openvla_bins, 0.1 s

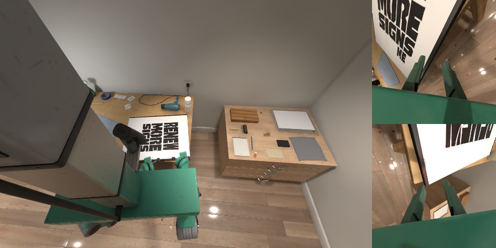R -4 271 1287, 9 2 100, -18 -98 4, 40. L -294 310 1266, -15 5 99, 23 97 -1, 40. Base. Camera 2040, -2 -60 -80

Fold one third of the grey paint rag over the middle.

137 124 129 114 127 123 97 148 126 127 115 132 123 99 128 128 128
